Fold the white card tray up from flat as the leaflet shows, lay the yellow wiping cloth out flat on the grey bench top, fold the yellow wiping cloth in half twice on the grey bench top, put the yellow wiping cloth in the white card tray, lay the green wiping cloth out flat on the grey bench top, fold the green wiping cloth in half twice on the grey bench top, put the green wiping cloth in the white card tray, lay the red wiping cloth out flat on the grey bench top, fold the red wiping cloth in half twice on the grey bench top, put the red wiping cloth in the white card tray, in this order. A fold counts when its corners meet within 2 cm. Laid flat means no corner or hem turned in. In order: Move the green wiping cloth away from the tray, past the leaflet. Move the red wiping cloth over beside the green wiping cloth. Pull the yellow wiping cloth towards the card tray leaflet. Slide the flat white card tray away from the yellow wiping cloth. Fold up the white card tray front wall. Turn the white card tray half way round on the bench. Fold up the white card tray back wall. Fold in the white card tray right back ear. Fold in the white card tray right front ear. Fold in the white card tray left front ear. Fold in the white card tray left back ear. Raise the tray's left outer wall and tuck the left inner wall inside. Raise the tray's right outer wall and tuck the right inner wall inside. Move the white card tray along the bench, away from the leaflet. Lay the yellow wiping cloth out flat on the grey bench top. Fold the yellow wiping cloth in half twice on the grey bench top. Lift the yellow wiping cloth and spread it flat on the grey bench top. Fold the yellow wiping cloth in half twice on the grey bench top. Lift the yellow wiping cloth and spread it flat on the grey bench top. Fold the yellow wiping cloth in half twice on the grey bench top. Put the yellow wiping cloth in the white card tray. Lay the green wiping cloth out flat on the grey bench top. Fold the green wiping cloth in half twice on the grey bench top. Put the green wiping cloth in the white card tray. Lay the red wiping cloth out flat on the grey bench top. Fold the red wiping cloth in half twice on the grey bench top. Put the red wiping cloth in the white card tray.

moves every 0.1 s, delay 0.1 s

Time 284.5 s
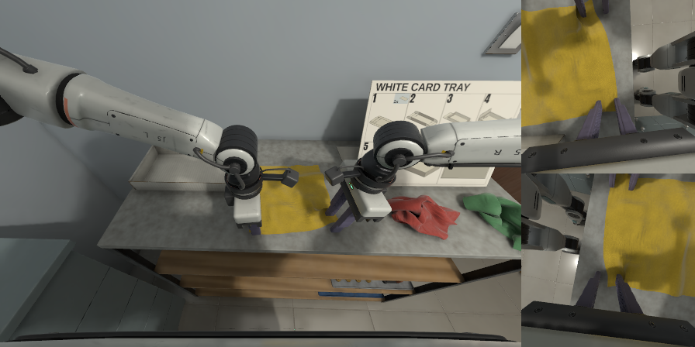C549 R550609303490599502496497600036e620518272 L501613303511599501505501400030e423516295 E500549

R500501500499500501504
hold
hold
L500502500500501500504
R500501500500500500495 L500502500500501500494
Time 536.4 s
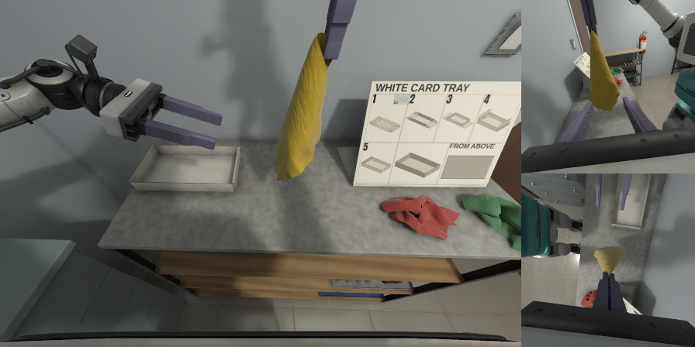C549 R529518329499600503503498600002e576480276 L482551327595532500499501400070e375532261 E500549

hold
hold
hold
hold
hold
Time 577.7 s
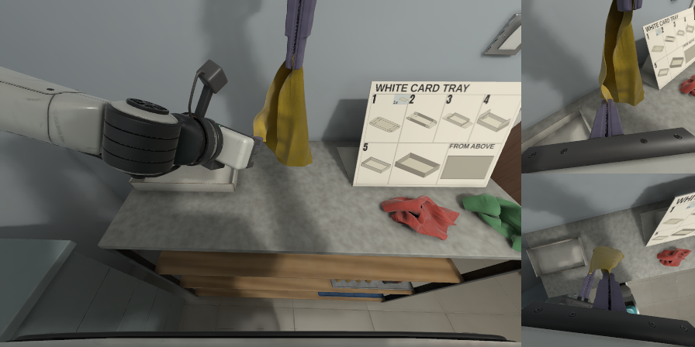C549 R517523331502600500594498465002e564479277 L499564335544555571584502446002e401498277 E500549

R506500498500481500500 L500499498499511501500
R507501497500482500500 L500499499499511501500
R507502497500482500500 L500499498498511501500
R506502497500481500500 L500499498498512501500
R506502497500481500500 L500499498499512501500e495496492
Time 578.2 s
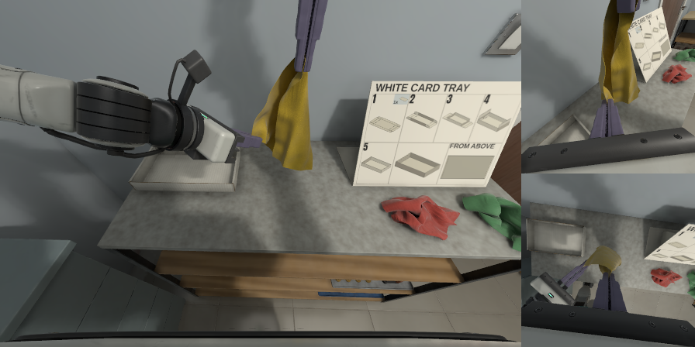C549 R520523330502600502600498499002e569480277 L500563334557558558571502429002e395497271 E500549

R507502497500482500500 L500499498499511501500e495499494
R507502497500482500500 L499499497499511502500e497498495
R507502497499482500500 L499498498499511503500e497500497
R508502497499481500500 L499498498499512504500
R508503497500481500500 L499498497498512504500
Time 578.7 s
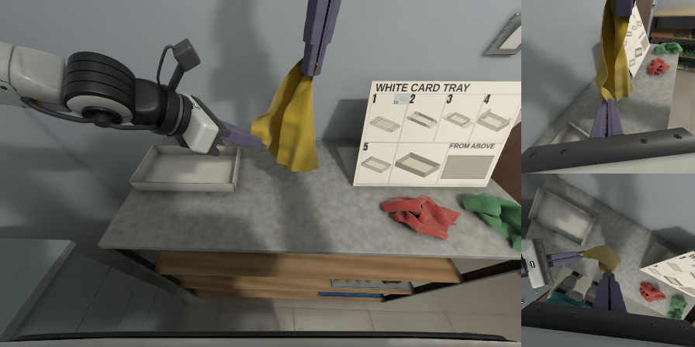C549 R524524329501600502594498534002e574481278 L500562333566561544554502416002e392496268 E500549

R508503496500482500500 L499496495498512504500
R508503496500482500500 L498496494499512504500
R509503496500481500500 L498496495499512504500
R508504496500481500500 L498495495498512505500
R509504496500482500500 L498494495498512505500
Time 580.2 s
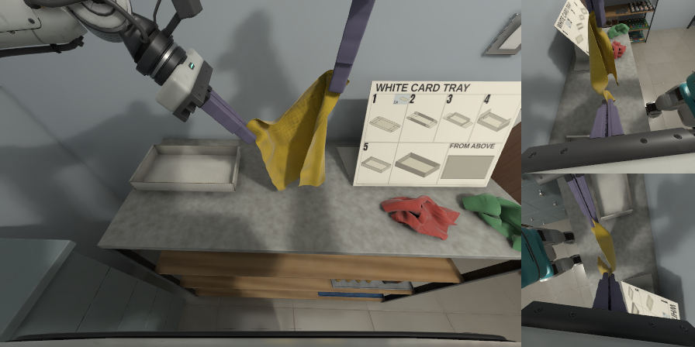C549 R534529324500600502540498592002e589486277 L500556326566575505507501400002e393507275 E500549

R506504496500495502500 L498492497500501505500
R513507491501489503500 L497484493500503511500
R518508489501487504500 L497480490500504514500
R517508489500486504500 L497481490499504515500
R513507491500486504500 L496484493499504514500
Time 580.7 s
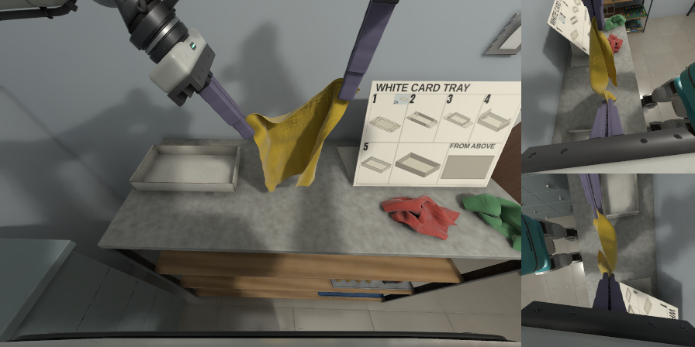C549 R539531321496600504528498596002e597489275 L499551323556583503503502400002e398500276 E500549

R511507492500487504500 L496487494500504514500
R510506493501491503500 L497490494501502511500
R509505493501495503500 L498492495501500509500e514483496
R508505494502497503500 L498493496502500507500
R507505495502498503500 L499492496502500507500
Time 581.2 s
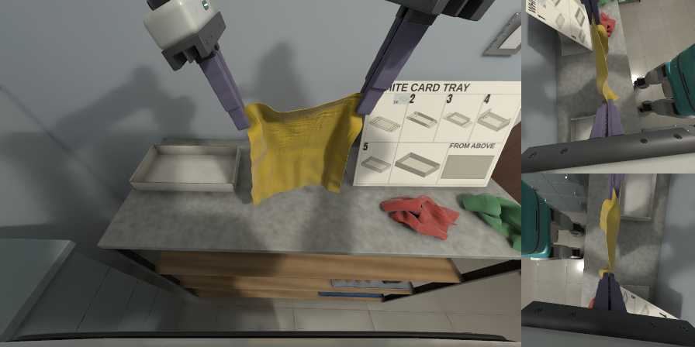C549 R545535317488599504509497600002e608494271 L498545320536593501498502400002e408490276 E500549

R507504496502498502500 L499494497502500507500
R506504496502497502500 L499495497502500507500
R504504497502497503500 L499497497502500507500
R503503497501498503500 L499498497502500506500
R501502498501499502500 L499499499501500504500
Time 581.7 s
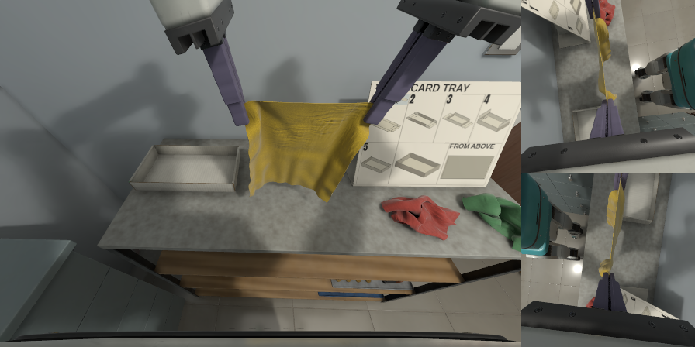C549 R548538315483598507504494600002e615498267 L497542318523597505498505400002e415484274 E500549

hold
hold
L500500500
R501500500
hold
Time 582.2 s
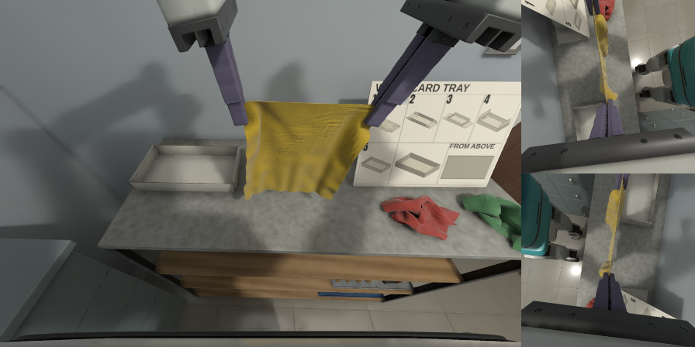C549 R549538314481598508503493600002e616499266 L497542318520598506498506400002e417483274 E500549

hold
hold
hold
R499500486496500500500 L500500486496500500500
R498500472491500500500e501497495 L501499471491500500500
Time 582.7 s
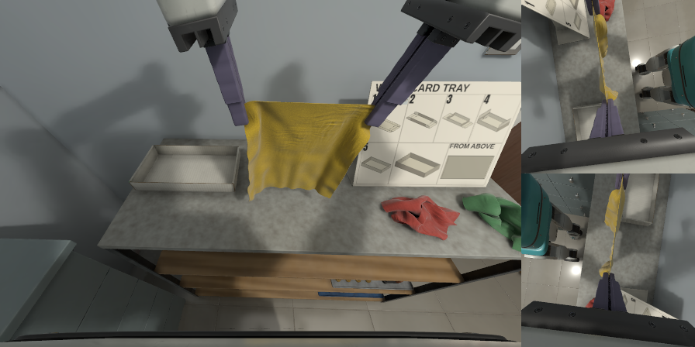C549 R549538314481598508503493600002e616499266 L497542318520598506498506400002e417483274 E500549

R498500468490500500500 L500499466489500500500
R498501469489499500500 L499500468489500500500
R499502470490499500500 L500502470491500500500e496498498
R500504470492500500500 L500504469492500501500
R500505468494500500500 L500506468493501500500
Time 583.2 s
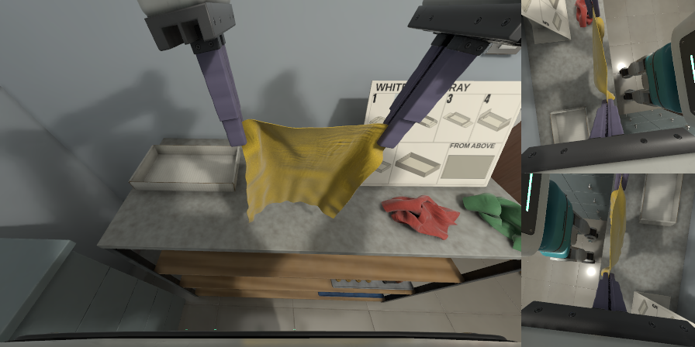C549 R548538300481598492503508600002e618499264 L497542303520598491498491400002e414483273 E500549

R500506468494500501500 L499507468493501500500
R499508471493500501500 L499509471493500500500
R499510475492500500500 L500510475493500500500e496502499
R500511481493500500500 L500511482493500500500
R500513487494500500500 L499512488494500500500
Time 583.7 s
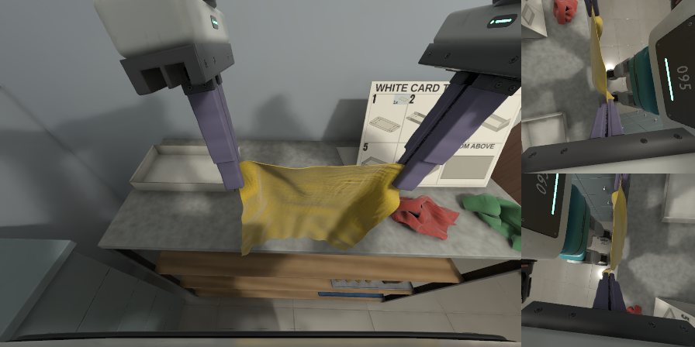C549 R548543283481596479503522598002e622502261 L497548285519595477498477403002e411484272 E500549

R500518493496500500500e503505500 L500518495496500500500
R500523498 L500522499
R500525500 L500525500
R501525501 L500525501
R501520505 L500521505
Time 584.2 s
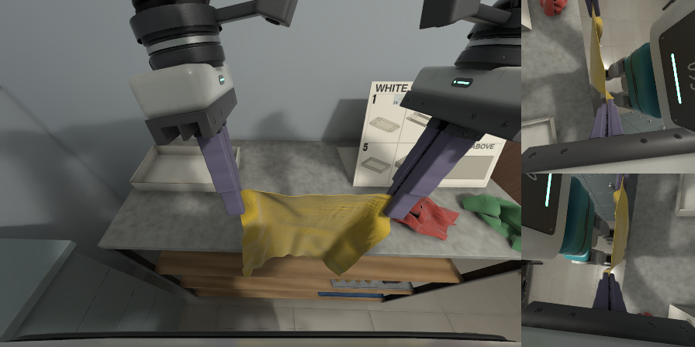C549 R548554279481595474503527596002e624507261 L497558281519594471498471404002e411488275 E500549

R500515510 L500515510501500500500
R499512517501500500500 L500512517
R499511522e494500508 L500510522501500500500e505505505
R500511525501500500500 L500510524
R501510526 L500511524501500500500
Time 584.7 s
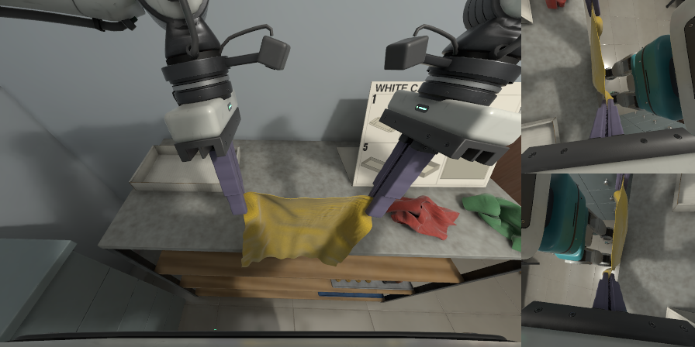C549 R548562286481595474503527596002e623509264 L497567288519594472498472404002e412492279 E500549

R501512524501500500500 L500513524502500500500
R500514524502500499500 L500515524
R500516524 L500516524
R500517524 L500517526501500501500
R500518525501500500500e492503511 L500518526
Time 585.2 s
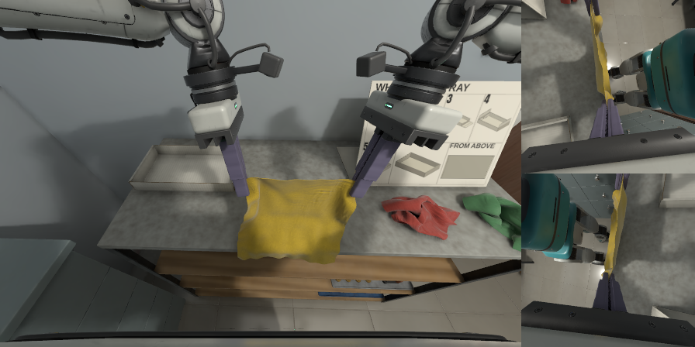C549 R548569300482595476503525597002e619511270 L496574302519595474497474404002e415497284 E500549

R500518526502500500500 L501518526502500500500
R500518526 L501518525502500500500
R501518526502500499500 L501518525e512509508
R501518526 L501518525501500500500
R500518525 L501517525502500501500
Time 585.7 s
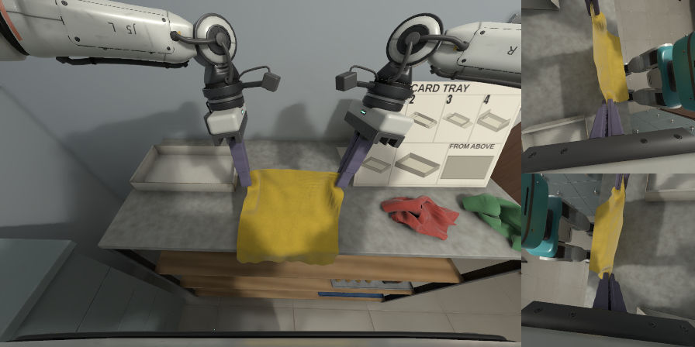C549 R548579314482596477503524597002e613514277 L497584315518595475498475403002e421503290 E500549

R500518524502500499500 L501517524
R501517524 L501517523502500501500
R501517523502500499500 L501517522503500501500
R500517522502499499500 L501516523503500501500
R501517522503499499500 L500516523502500501500
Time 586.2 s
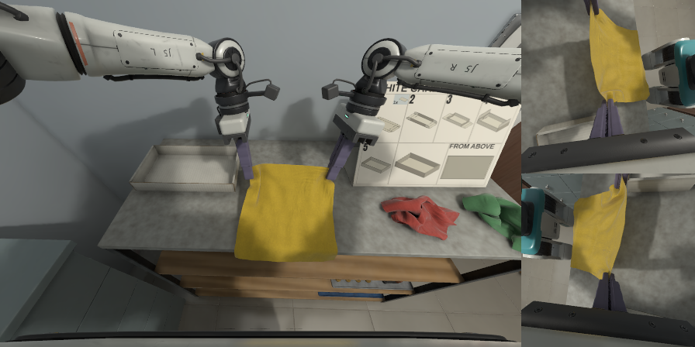C549 R548589327484596479503522598002e607519284 L497593328516596478498478403002e428510294 E500549

R501517522503500499500 L500517522502500501500
R500517523502500498500 L500518523503500501500
R499518525502500498500 L500518524
R499518525502500499500 L500518524502500501500
R501518525502500499500e481508510 L500518524
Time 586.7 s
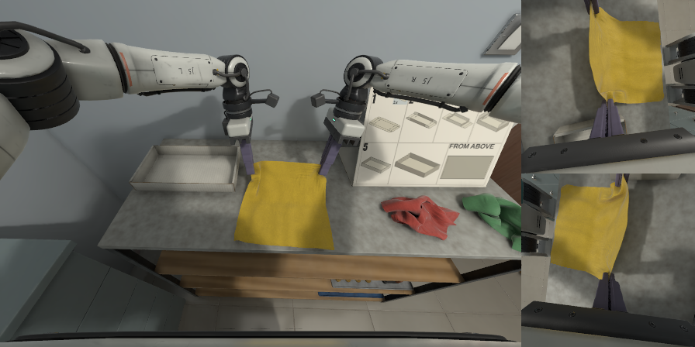C549 R548598339486597482503518598002e598524290 L497603341515597481498481402002e436519297 E500549

R501518525502500499500 L501519524502501501500
R501518523502500499500 L500519522502501501500
R501511514 L500512513502500501500
hold
R500499500 L500499501
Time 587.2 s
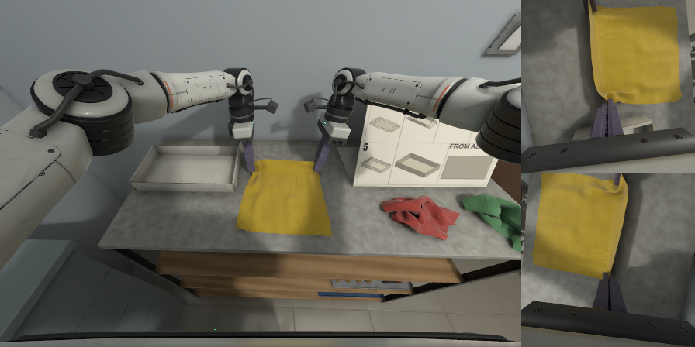C549 R549607350488598484503516599002e588529295 L497612352513598482497483402002e447529298 E500549

R500500500
hold
hold
hold
hold
L497500501
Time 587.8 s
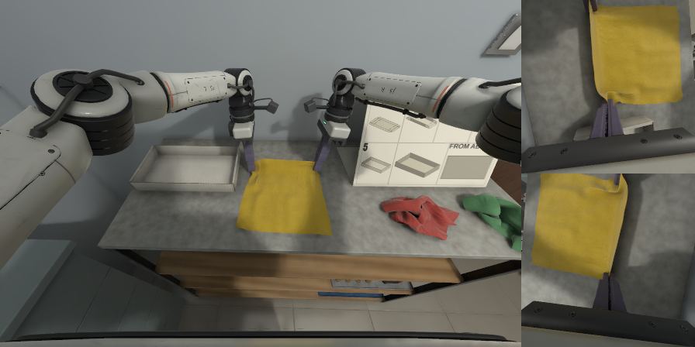C549 R549607351488598485503516599002e588529295 L497612352513598483498484401002e447529299 E500549

R500500501 L495500502
L496500502
R500500501500500500514 L497500502500500500514
R500500501501500500509 L498500502500500500509
R500500501501500500521 L499500502500500500521
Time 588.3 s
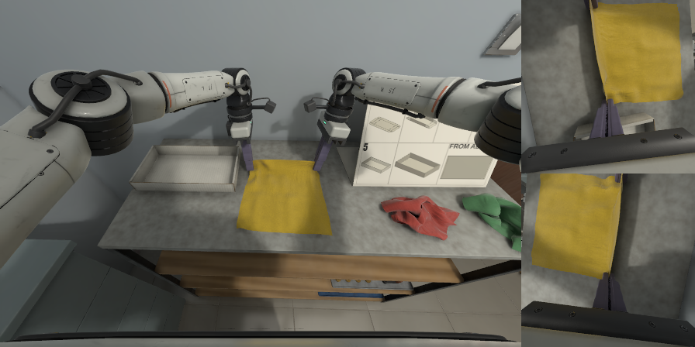C549 R549607351488598485503516599002e588530295 L496612353513598483498484401002e447529299 E500549

R500499501 L500500502
R500499502500500500524 L500500502501500500522
R500499502 L500500502
R500500501501500500531 L500499502501500500534
hold
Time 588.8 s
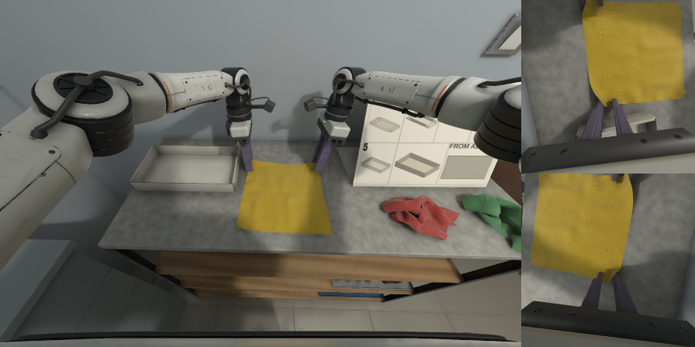C549 R549607352488598486503515599033e588529295 L495612354513598484498484401031e447529299 E500549

R501498500501500500505 L500498501501500500504
R500495500502500500500 L500495500502500500500
R499491498504500500504 L500491498504500500505
R500484495505500500500 L500484495505500500500
R501478493505500500504 L500477493505500500504
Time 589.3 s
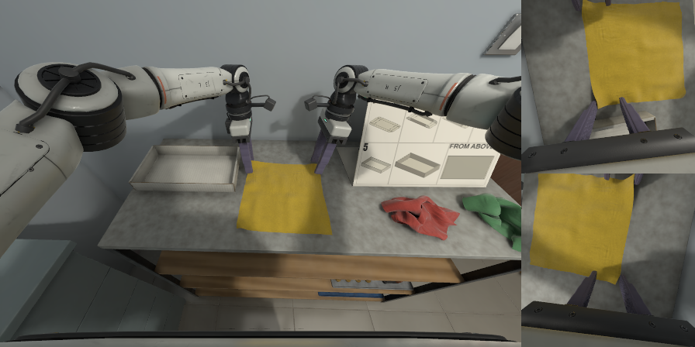C549 R548605351488599490503511599054e591527294 L495609354513598488498488401054e444526298 E500549

R500473490504500500500 L500472490504500500500e484471494
R499472489503500500500 L500472489503500500500
R499482493502500500500 L500482492502500500500
hold
R500501500
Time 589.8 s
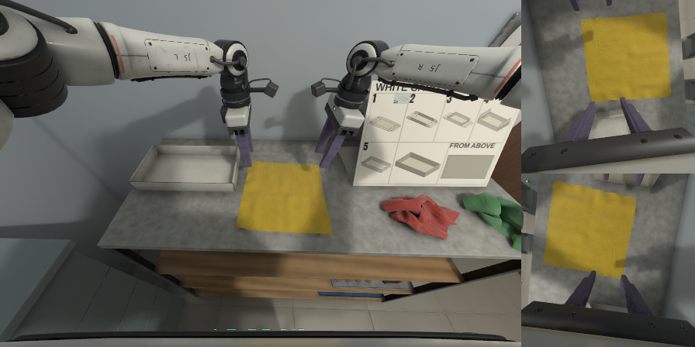C549 R548592347488599497503503600058e599519289 L495596350512599495498496400058e435513296 E500549

hold
R499501497 L500500498
R497504486501501499500 L501504488501501500500
R496508475e515494490 L501508479
R496510471502501500500 L501510475501501500500
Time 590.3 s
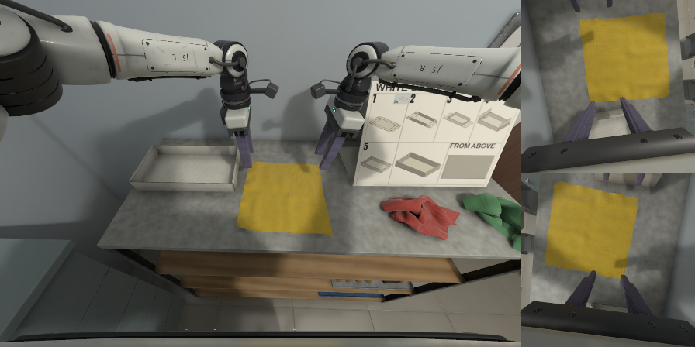C549 R548592346488599497503503600058e601519288 L495596349513599496497496400058e434512295 E500549

R496512473502501500500 L501511476501502501500
R497513478501502499500 L501512479501502501500
R498512482501502499500 L501511483502501500500
R499511484 L500513486501501500500
R499511487501501500500 L501514489501502501500
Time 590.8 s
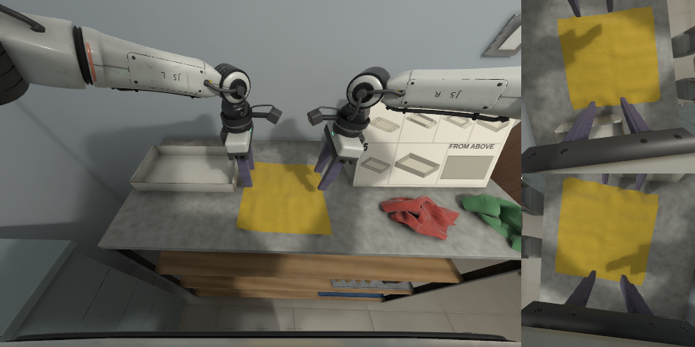C549 R546600331490599502506499600058e608519283 L496603336512599499495499400058e429509294 E500549

R499513491 L501515492
R498515493 L500515493
R499515496 L499514495
R500513497 L500513496
R500510498 L501509498
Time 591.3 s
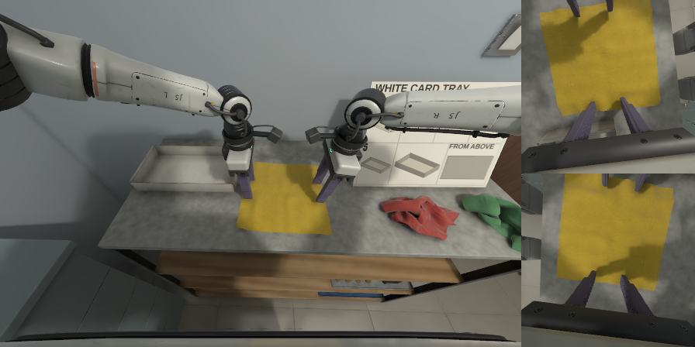C549 R545607326490599503507498600058e609521282 L496611332511599499493500400058e429511294 E500549

R500507499 L500506499
R499504500 L500504500
R499503500 L500503500
hold
R500503500
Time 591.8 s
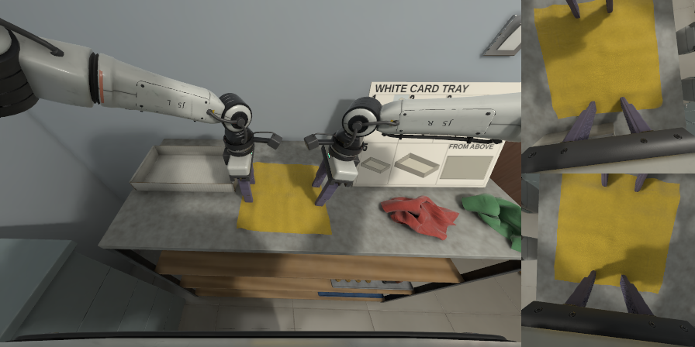C549 R545610326490599503507498600058e609523283 L497614331511599500493500400058e429512295 E500549

hold
hold
R500503500500500500492 L500503500500500500490
L500503500500500500490
R500503500500500500492 L500503500500500500490
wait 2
L499503500500500499503
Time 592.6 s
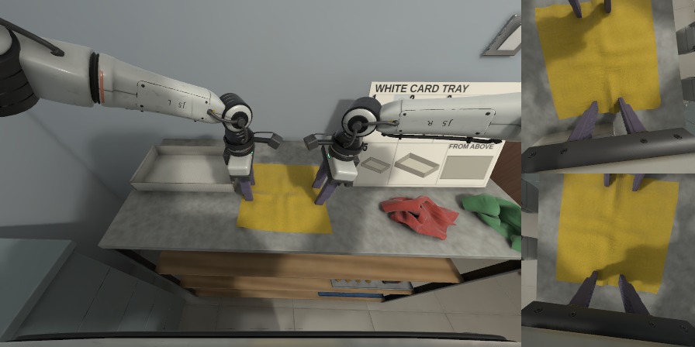C549 R545610326490599503507498600050e609523283 L497614331511599500493500400048e429512295 E500549

R500503501500500500493 L499503500500500499495
hold
hold
hold
hold
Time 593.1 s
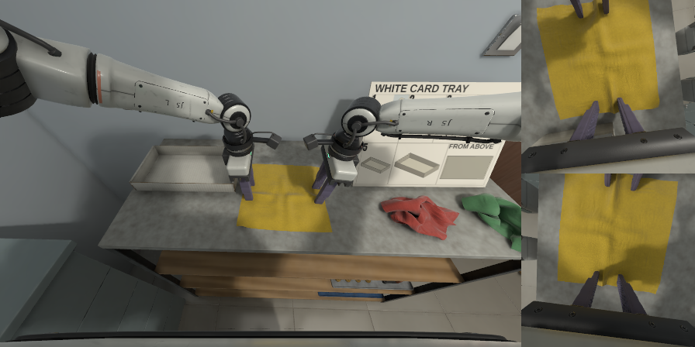C549 R545610326491600503507498600043e609523283 L497614331511599500493500400044e429512295 E500549

hold
R500503500500500501492 L500503501500500500492
hold
hold
hold
hold
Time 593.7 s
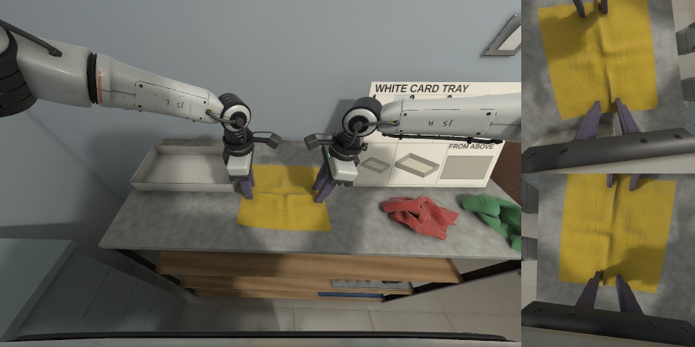C549 R545610326490599503508498600035e609523283 L497614331511599500493500400036e429513295 E500549

hold
R501503501500500500494 L500503501500500500493
hold
hold
L500503501500500500504
hold
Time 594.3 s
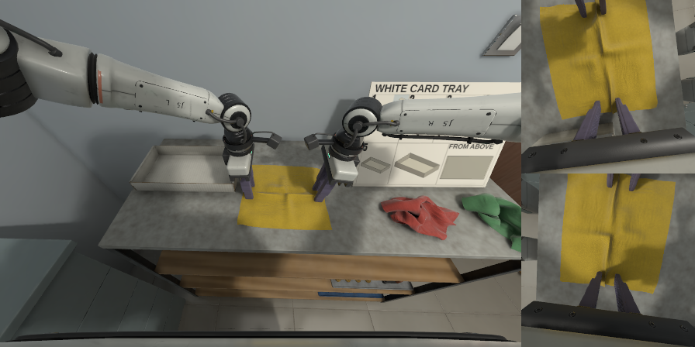C549 R545610326490599503507498600030e609523283 L497614331511599500493500400029e429513295 E500549

L500503500
R501503500500500500492 L500503500500500500493
hold
hold
hold
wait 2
